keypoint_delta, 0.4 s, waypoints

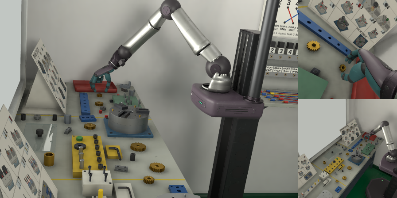R -187 591 1971, 0 100 0, -98 0 -21, 42, tips 15 19 125, 23 76 125, 7 76 125, -10 41 66, -21 39 59. Base. Camera 631, 3 30 95, 99 -11 0

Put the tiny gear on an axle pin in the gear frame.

R499524499495499500504499501t500501500i500498500m500499500r500500500l499500500
